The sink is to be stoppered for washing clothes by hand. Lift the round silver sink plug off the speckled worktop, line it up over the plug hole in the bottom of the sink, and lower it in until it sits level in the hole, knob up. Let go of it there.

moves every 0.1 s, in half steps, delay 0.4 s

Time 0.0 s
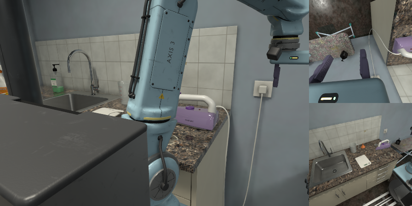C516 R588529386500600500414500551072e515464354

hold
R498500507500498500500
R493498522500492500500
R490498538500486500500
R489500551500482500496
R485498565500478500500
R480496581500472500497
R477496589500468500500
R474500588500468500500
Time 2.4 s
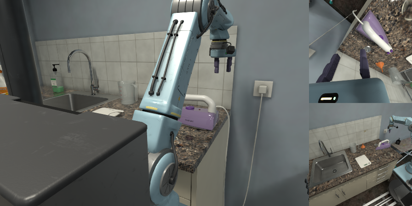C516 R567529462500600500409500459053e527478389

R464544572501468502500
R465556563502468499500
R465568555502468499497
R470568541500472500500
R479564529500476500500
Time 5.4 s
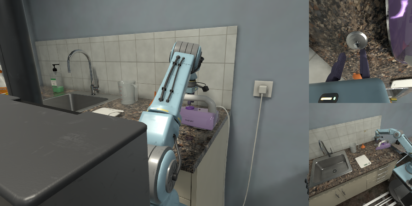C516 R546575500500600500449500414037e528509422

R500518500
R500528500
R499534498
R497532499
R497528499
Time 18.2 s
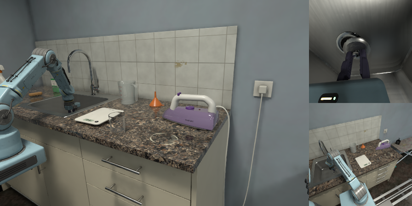C516 R345619582500600500449500414019e348510524

hold
hold
hold
R497504499
R496508499
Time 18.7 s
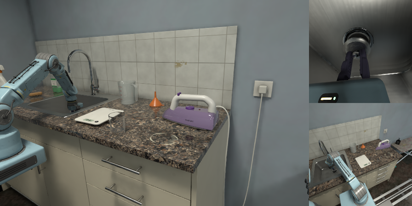C516 R347622588500600500449500414019e349515528

R496512499
R498514501
R497512499
R497510499
R499508498
R500508500
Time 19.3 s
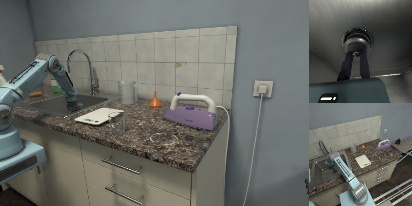C516 R346624588500600500449500414019e348516528

hold
hold
hold
R501502502
R501504502
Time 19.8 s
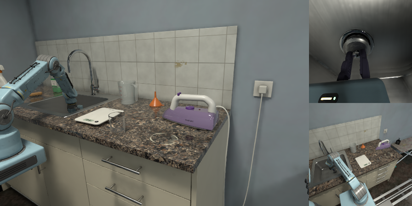C516 R346626587500600500449500414019e348518529

R500506500
R499506498
hold
hold
hold
R500502500
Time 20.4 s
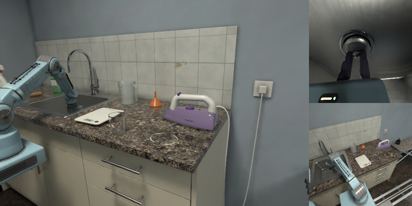C516 R346627588500600500449500414019e348519530

R500504500
R500506500
R500506500
hold
R502504499
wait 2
